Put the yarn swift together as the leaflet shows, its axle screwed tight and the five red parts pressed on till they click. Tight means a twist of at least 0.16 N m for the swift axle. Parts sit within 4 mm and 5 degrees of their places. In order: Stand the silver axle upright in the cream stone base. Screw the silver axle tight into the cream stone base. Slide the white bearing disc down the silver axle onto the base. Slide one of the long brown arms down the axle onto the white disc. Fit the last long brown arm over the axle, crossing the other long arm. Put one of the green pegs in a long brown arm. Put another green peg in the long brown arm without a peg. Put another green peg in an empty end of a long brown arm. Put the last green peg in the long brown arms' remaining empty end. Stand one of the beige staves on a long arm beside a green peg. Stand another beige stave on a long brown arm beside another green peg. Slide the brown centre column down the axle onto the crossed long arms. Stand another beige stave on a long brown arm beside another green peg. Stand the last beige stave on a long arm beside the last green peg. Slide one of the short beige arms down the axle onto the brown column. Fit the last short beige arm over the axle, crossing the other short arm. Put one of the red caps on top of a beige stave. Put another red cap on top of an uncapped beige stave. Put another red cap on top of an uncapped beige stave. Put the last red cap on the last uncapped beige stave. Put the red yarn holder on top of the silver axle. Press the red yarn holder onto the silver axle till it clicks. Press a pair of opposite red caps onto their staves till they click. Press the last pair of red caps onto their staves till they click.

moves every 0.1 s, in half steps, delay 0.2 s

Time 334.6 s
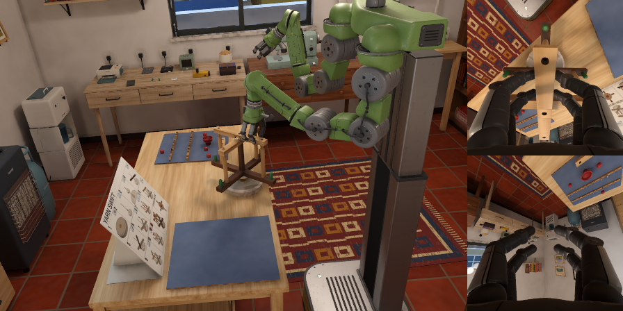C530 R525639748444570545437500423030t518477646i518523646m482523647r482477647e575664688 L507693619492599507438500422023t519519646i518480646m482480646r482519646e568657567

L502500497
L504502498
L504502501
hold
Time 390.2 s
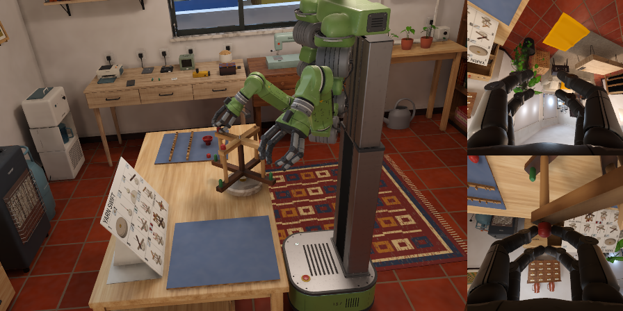C530 R469689647429568483524501403016t518484646i518516646m482506643r482492643e568691695 L518640482448569451568500427037t518526646i518474647m482474646r482526646e567655563

hold
Rt500506498i500493498m500499500
Rt500502499i500498499r500501500
Rt500499500i500501500m500501500r500499500
Ri500501500r500498500
Rt500498500i500501500m500502500r500498500
Rt500498500i500502500m500503500r500497500
Rt500494500i500505500m500509501r500492501
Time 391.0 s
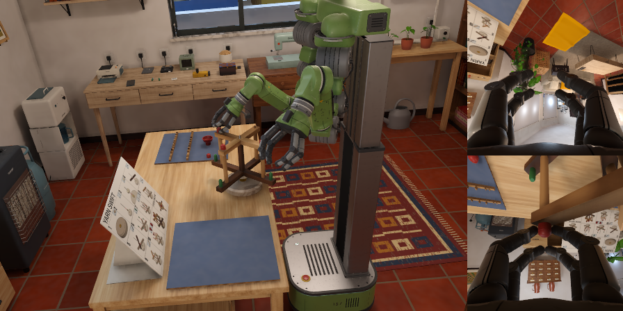C530 R469689647429568483524501403020t518482646i518518646m482507643r482491643e568691695 L518640482448569451568500427037t518526646i518474647m482474646r482526646e567655563

Rt500494500i500507500m500513502r500488502
Rm500513503r500488502
Rm500510502r500491502
R501498506
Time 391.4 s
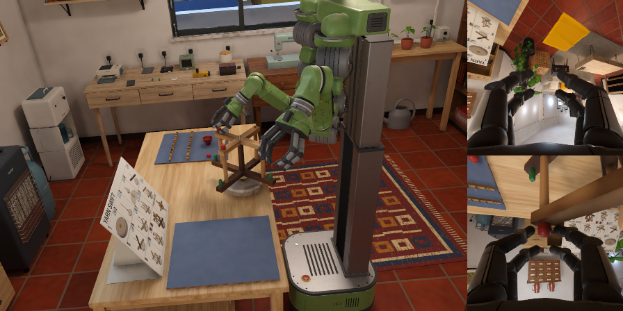C530 R469689647429568483524501403033t518475646i518524646m482521645r482479645e568691695 L518640482448569451568500427037t518526646i518474647m482474646r482526646e567655563

R499480504m500503501
R499460504
R497446510501502498500
R495446521501506498500
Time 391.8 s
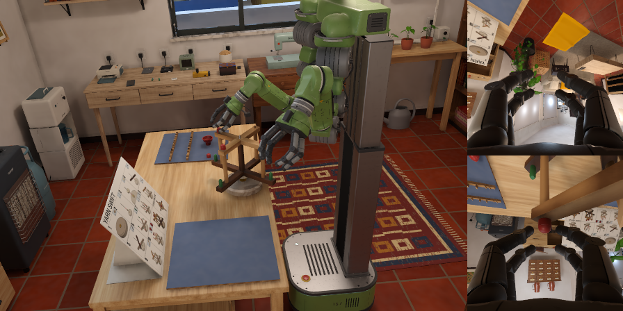C530 R469683647429568483524501403034t518475646i518525646m482525647r482475646e566690693 L518640482448569451568500427037t518526646i518474647m482474646r482526646e567655563

R486468539502512497500
R478498558504516495500
R469536574505520494500
R465562583502522494500
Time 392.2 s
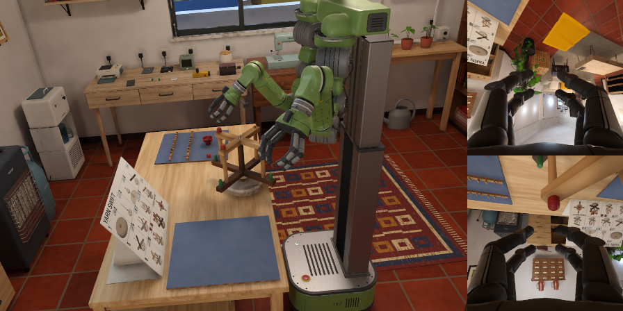C530 R466678654429570489517502401034t518475646i518525646m482525647r482475646e560688691 L518640482448569451568500427037t518526646i518474647m482474646r482526646e567655563

R465584590499524492500
R463592592494524491500
R464598588493526490500
R467600580494526488500
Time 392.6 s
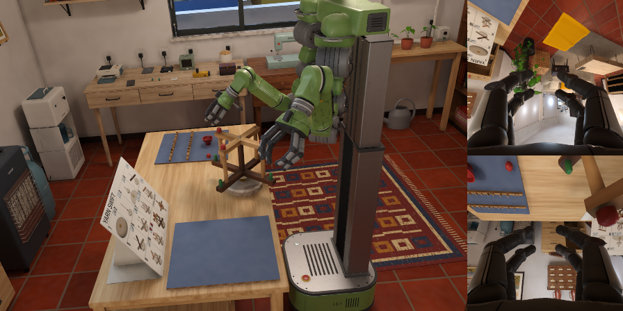C530 R457695674433575501498500400034t518475646i518525646m482525647r482475646e562690695 L518640482448569451568500427037t518526646i518474647m482474646r482526646e567655563

R470600577495528486500
R470600577496528485500
R471606571498528486500
R476612561499524487500
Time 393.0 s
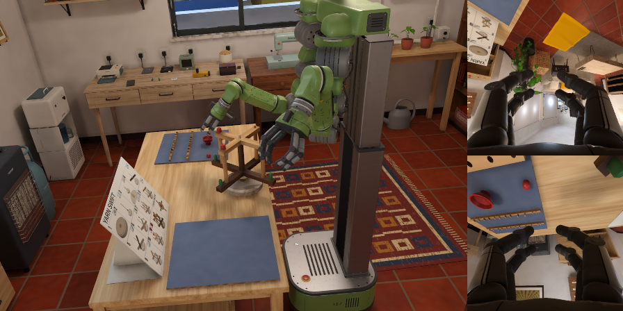C530 R451713688441580509481497402034t518475646i518525646m482525647r482475646e560690698 L518640482448569451568500427037t518526646i518474647m482474646r482526646e567655563

R482606542501518491500
R491592523502512494500
R499572509
R500552503
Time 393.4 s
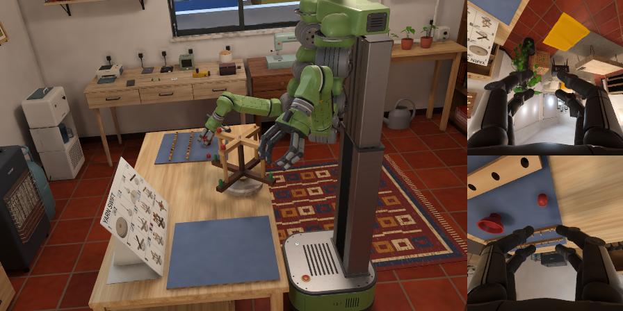C530 R447734698449585517467499405034t518475646i518525646m482525647r482475646e556690698 L518640482448569451568500427037t518526646i518474647m482474646r482526646e567655563

R503528500
hold
R502504501
hold
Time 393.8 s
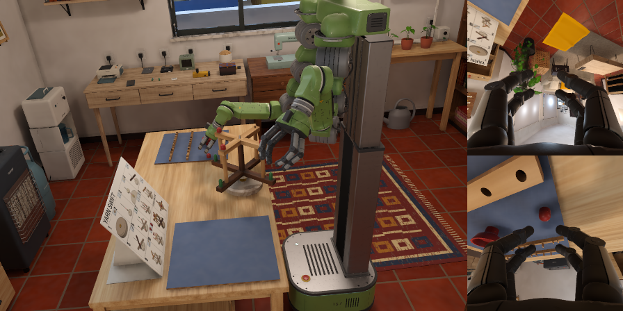C530 R447741698449585517467500406034t518475646i518525646m482525647r482475646e556690698 L518640482448569451568500427037t518526646i518474647m482474646r482526646e567655563

R500504503
R500512503
R502522504
R503528502
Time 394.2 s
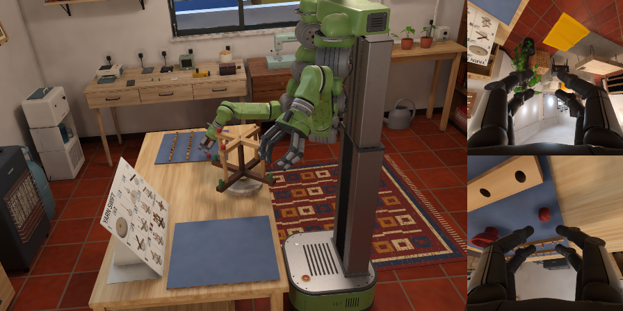C530 R447742698449585517467499406034t518475646i518525646m482525647r482475646e556690698 L518640482448569451568500427037t518526646i518474647m482474646r482526646e567655563

R503528502
R502526501
R502522501
R503514502
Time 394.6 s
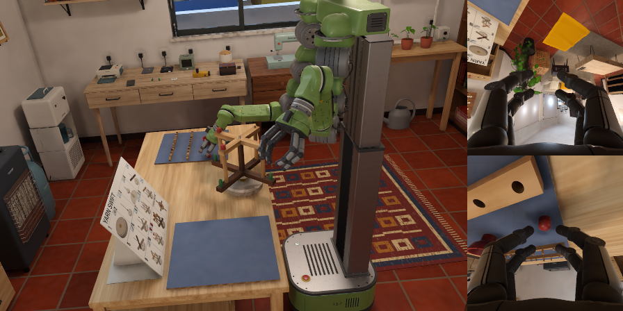C530 R447747698449585517467500406034t518475646i518525646m482525647r482475646e556690698 L518640482448569451568500427037t518526646i518474647m482474646r482526646e567655563

R503508502
hold
hold
Rt500502500i500498500m500497500r500502500
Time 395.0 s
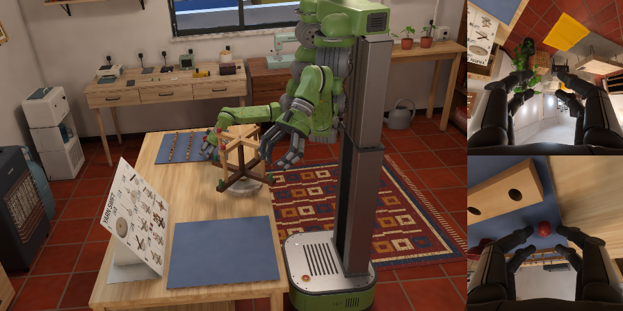C530 R448749697449585517467500406034t518475646i518525646m482525647r482475646e556690698 L518640482448569451568500427037t518526646i518474647m482474646r482526646e567655563

Rt500507500i500492500m500492500r500507500
Rt500511500i500489500m500488500r500511500
Rt500503500i500498500m500498499r500502500
Rt500504499i500494498m500493498r500506498
Rt500506497i500489496m500490496r500509496
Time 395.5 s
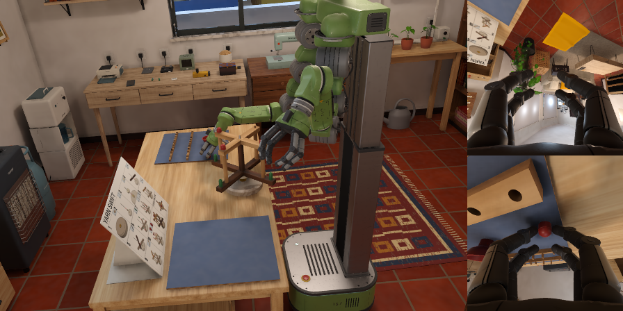C530 R448749697449585517467500406021t518482646i518519647m482517646r482482646e556690698 L518640482448569451568500427037t518526646i518474647m482474646r482526646e567655563

Rt500508497i500488496m500488496r500511496
Rr500508498
Rt500507498m500497499
hold
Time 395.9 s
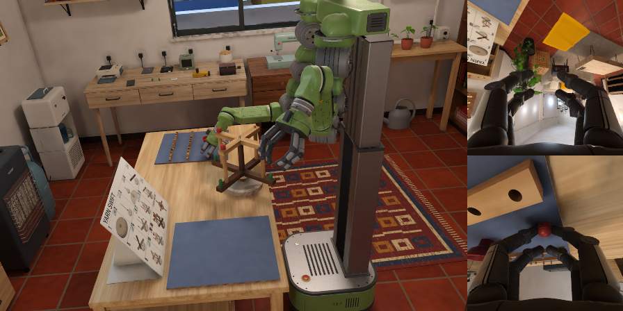C530 R448749697449585517467500406017t518483646i518516646m482507643r482492643e556690698 L518640482448569451568500427037t518526646i518474647m482474646r482526646e567655563

hold
R499488504
R498474503
R499466504
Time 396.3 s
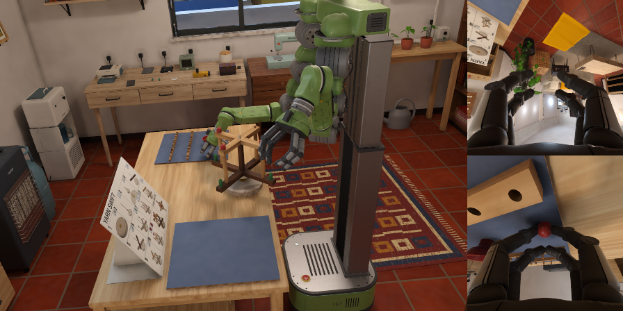C530 R447747698449584517467499406017t518483646i518516646m482507643r482493643e556690698 L518640482448569451568500427037t518526646i518474647m482474646r482526646e567655563

R500468503
R500478503
hold
hold
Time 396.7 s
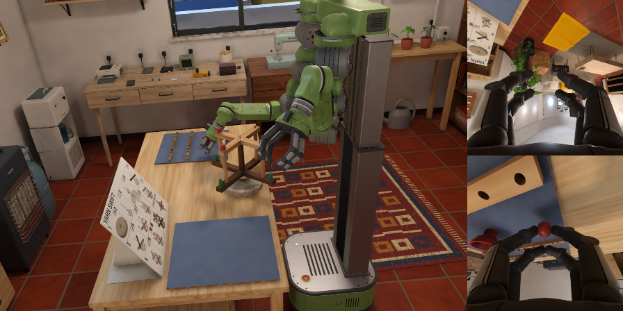C530 R447741698449584517467499406017t518483646i518516646m482507643r482493643e556690698 L518640482448569451568500427037t518526646i518474647m482474646r482526646e567655563

hold
R504480501
R508456499
R521434488498492499500
R539426476498484499500
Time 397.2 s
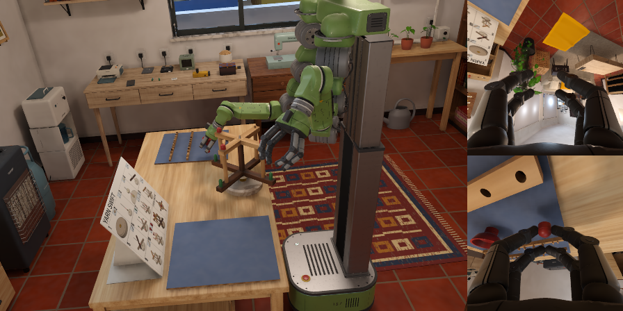C530 R448738697449584517467499406017t518483646i518516646m482507643r482493643e556690698 L518640482448569451568500427037t518526646i518474647m482474646r482526646e567655563

R560426457500478500500
R581434442500472500500
R591440435498468499500
R594442435498468499500
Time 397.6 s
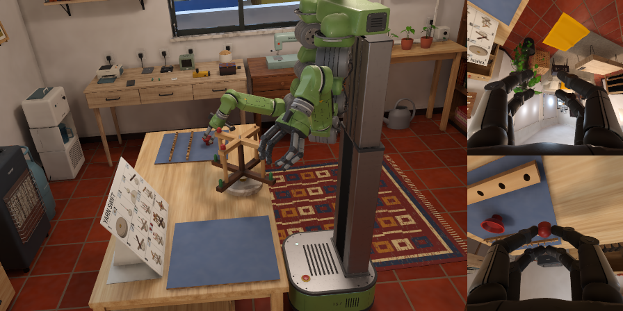C530 R457723690447584511478499402017t518484646i518516646m482507643r482493643e566691698 L518640482448569451568500427037t518526646i518474647m482474646r482526646e567655563

R591438435498470499500
R587430437498470499500e522500504
R582422441500470497500e506498499
R577418447500472497500e491494496
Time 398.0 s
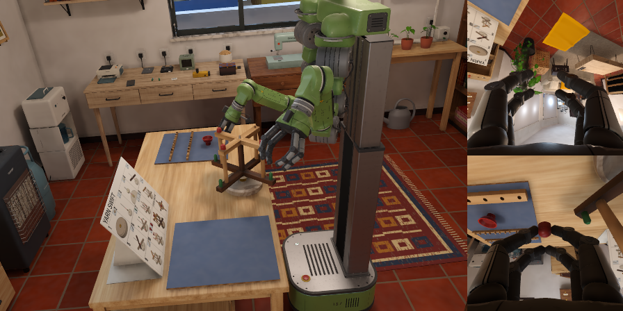C530 R476709675446584499500499400017t518484646i518516646m482507643r482493643e577692700 L518640482448569451568500427037t518526646i518474647m482474646r482526646e567655563

R575412450498474499500e478488489
R571410453498474499500e468482482 Le501500481
R569414456497476498500
R566424459498476496500
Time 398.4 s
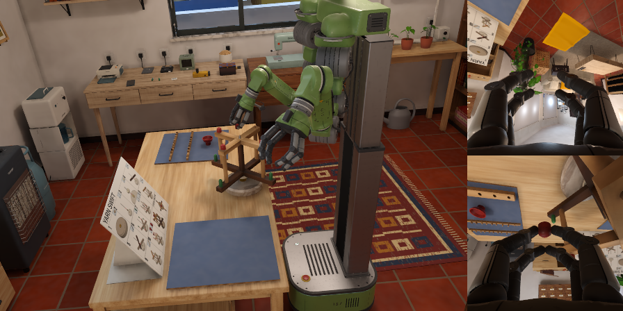C530 R492691663447584489519499402017t518484646i518516646m482507643r482493643e577690700 L518640482448569451568500427037t518526646i518474647m482474646r482526646e567655563

R557446465500480497500
R545472471498482499500
R530508482498486499500
R517536493498490499500
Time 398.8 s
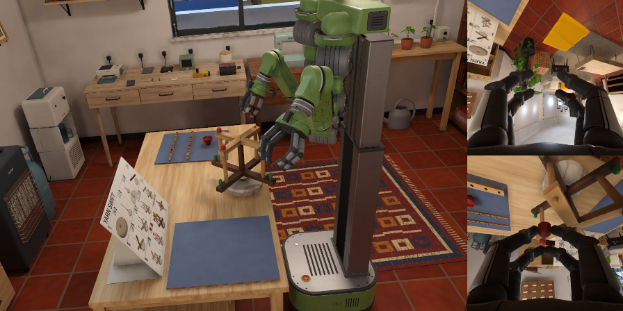C530 R505676654450585481534498406017t518484646i518516646m482507643r482493643e575685699 L518640482448569451568500427037t518526646i518474647m482474646r482526646e567655563

R507548500
R502546504
R501530506
R501514506
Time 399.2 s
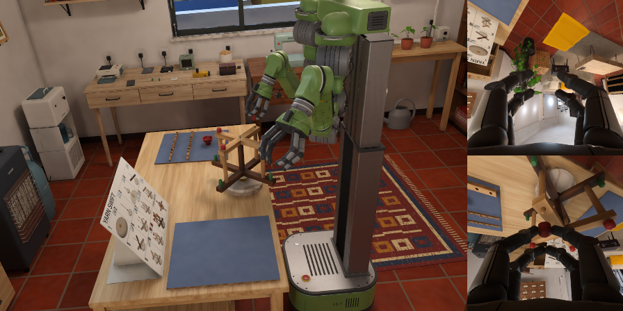C530 R508683651452585477539497408017t518484646i518516646m482507643r482493643e579689701 L518640482448569451568500427037t518526646i518474647m482474646r482526646e567655563

hold
hold
hold
hold
R500508507
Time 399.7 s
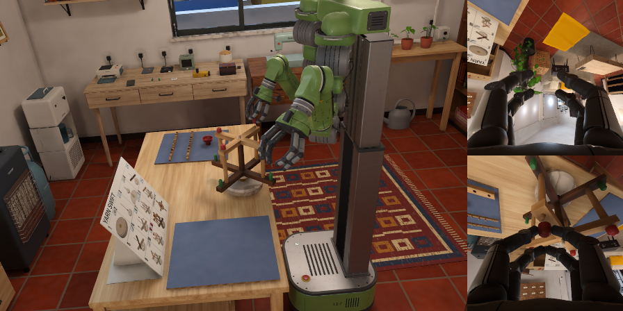C530 R508684651452585477539497408017t518484646i518516646m482507643r482493643e580689702 L518640482448569451568500427037t518526646i518474647m482474646r482526646e567655563

R499508509
hold
hold
hold
R498514506
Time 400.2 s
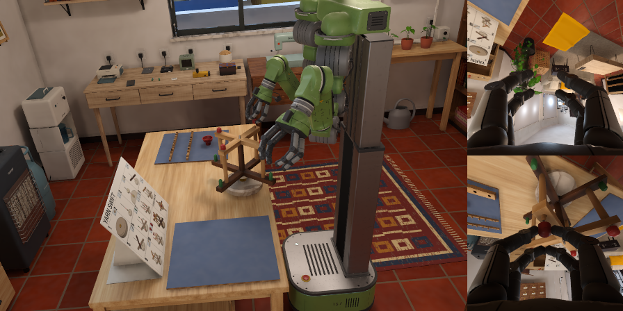C530 R508684652452585477539497408017t518484646i518516646m482507643r482493643e580689702 L518640482448569451568500427037t518526646i518474647m482474646r482526646e567655563

R498520506499500502500
R497522508496500502500
R498522506
R498522506e496498502
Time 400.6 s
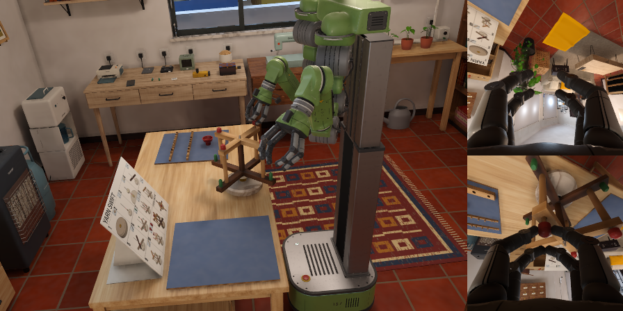C530 R508687652451584476539496408017t518484646i518516646m482507643r482493643e582690704 L518640482448569451568500427037t518526646i518474647m482474646r482526646e567655563

R500520507e494496501
Re490498497
R501508506
hold
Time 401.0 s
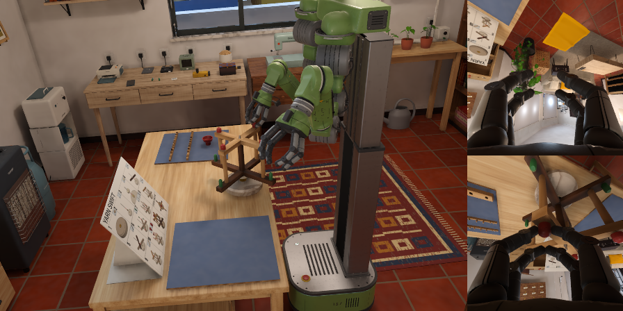C530 R508690652451584475539496408017t518484646i518516646m482507643r482493643e585689705 L518640482448569451568500427037t518526646i518474647m482474646r482526646e567655563

hold
Rt500506498i500493498r500501500
Rt500502499i500498499m500499500
Rt500499500i500501500m500501500r500499500
Rt500498500i500501500m500502500
Rt500498500i500501500m500502500r500498500
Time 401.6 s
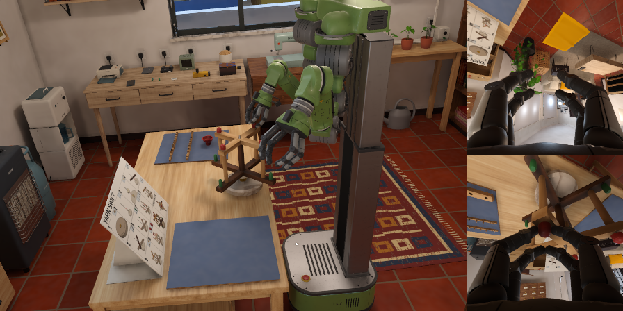C530 R508689652451584475539496408020t518482646i518518646m482507643r482492643e585689706 L518640482448569451568500427037t518526646i518474647m482474646r482526646e567655563

Rt500498500i500502500m500503500r500497500
Rt500495500i500506500m500508501r500491501
Rt500494500i500506500m500513502r500487502
Rm500513503r500488503
Rr500491502
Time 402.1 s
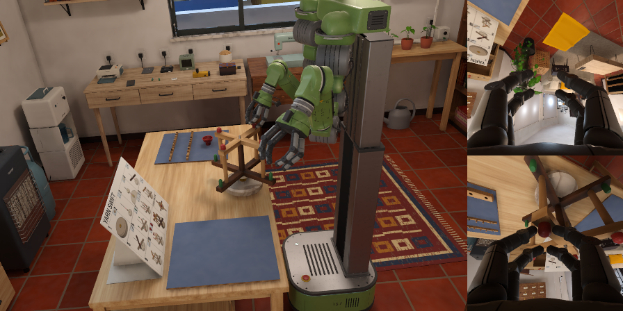C530 R508690652451584475539496408027t518478646i518522646m482513643r482486644e585689706 L518640482448569451568500427037t518526646i518474647m482474646r482526646e567655563

Rm500505501
R500496507i500501501m500503501
R500486507
R499480504
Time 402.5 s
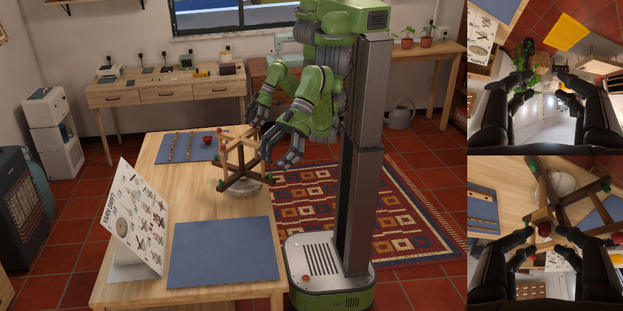C530 R508689652451584475539496408034t518475646i518525646m482524646r482476646e585689705 L518640482448569451568500427037t518526646i518474647m482474646r482526646e567655563

R499480504
hold
R500500507
hold
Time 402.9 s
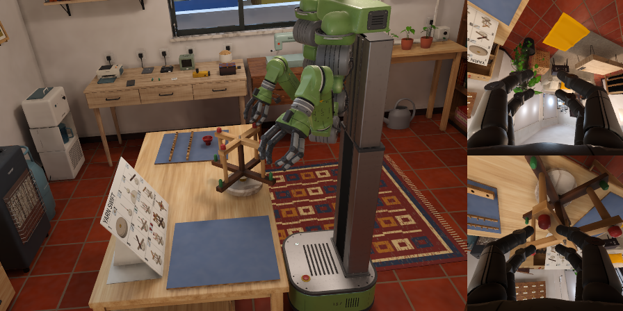C530 R508684652451584475539496408035t518475646i518526647m482525647r482475646e582689703 L518640482448569451568500427037t518526646i518474647m482474646r482526646e567655563

hold
R491502506498504499500t500502501i500496500m500497500r500502501
R485498504497508498500t500504501i500494500m500495500r500504501
R490480483491512496500t500504500i500494500m500495500
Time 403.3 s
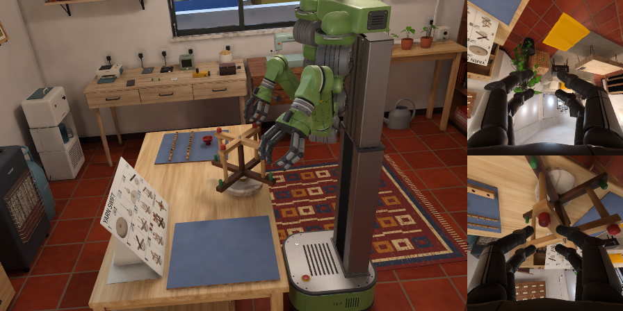C530 R507684652451584476539496408034t518475646i518525647m482525647r482476646e581689703 L518640482448569451568500427037t518526646i518474647m482474646r482526646e567655563

R502460457486516492500t500506500i500494500m500495500r500506500
R512444435484518491500t500504499i500495498m500496499r500505498
R514440429484518491500t500510497i500485495m500486495r500515495
R506450447487516491500t500502499i500497499m500497499r500503499
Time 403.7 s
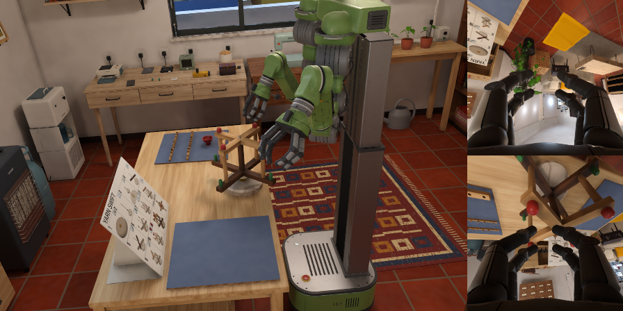C530 R507676644452584474528487405020t518482647i518517647m482519646r482482647e572686696 L518640482448569451568500427037t518526646i518474647m482474646r482526646e567655563

R494468478490514493500t500506498i500491497m500491497r500509497
R477494515495508496500t500497502i500507503m500505503r500494503
R462516546501502498500
R446538575507500500500t500496502
